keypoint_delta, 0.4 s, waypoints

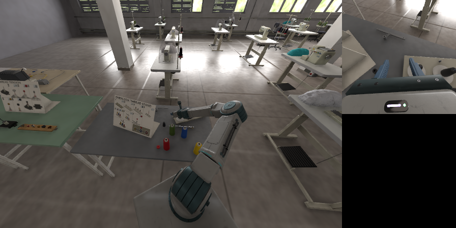R 33 728 768, -37 62 69, 88 -1 48, 56. Base. Head -27 44. Camera 868, 0 70 72, 100 0 0

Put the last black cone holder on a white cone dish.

R502508515458501405405502461 B500500500 E500500
